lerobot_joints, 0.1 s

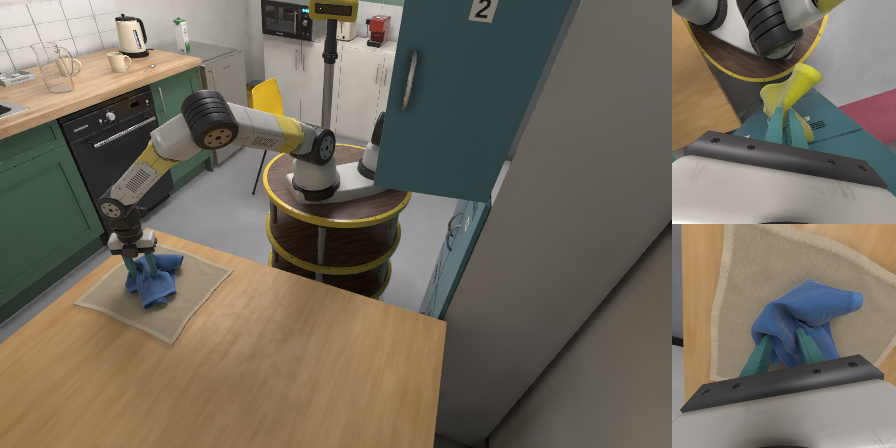R joints 58 51 -40 91 45 44 -102, 137 -723 42, 0 0 -100, 25 97 0, 44. L joints -44 -43 -23 116 -20 105 31, 229 262 514, 1 -9 -100, -18 98 -9, 7. Camera 1045 -583 873, -68 39 -62, 44 90 8
{"right_j1.pos": 58.4, "right_j2.pos": 51.2, "right_j3.pos": -40.4, "right_j4.pos": 91.4, "right_j5.pos": 45.1, "right_j6.pos": 44.2, "right_j7.pos": -102.2, "right_grip.pos": 40, "left_j1.pos": -43.5, "left_j2.pos": -42.9, "left_j3.pos": -23.3, "left_j4.pos": 116.3, "left_j5.pos": -20.3, "left_j6.pos": 104.7, "left_j7.pos": 31.3, "left_grip.pos": 7}

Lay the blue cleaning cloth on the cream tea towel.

{"right_j1.pos": 58.2, "right_j2.pos": 51.1, "right_j3.pos": -40.7, "right_j4.pos": 91.7, "right_j5.pos": 45.1, "right_j6.pos": 44.0, "right_j7.pos": -101.9, "right_grip.pos": 45, "left_j1.pos": -43.6, "left_j2.pos": -42.9, "left_j3.pos": -23.3, "left_j4.pos": 116.3, "left_j5.pos": -20.3, "left_j6.pos": 104.8, "left_j7.pos": 31.2, "left_grip.pos": 4}
